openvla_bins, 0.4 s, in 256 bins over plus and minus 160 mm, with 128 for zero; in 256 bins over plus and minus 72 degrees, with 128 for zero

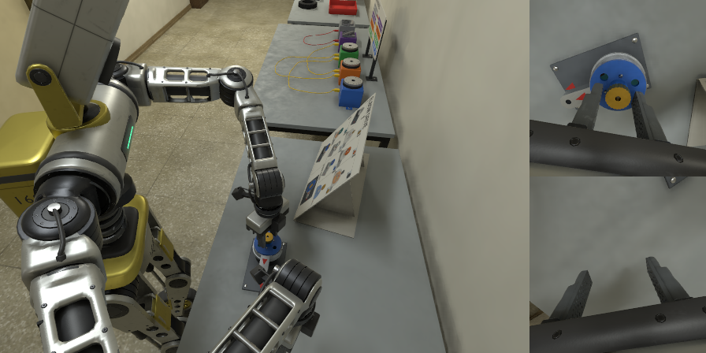R 51 314 613, 0 71 70, 50 -61 62, 70. L 9 163 816, 0 71 70, 66 -53 53, 38. Base. Camera 786, 0 -71 -70

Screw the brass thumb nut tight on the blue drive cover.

128 128 128 128 128 128 163 128 128 128 128 63 64 89 128 128 128
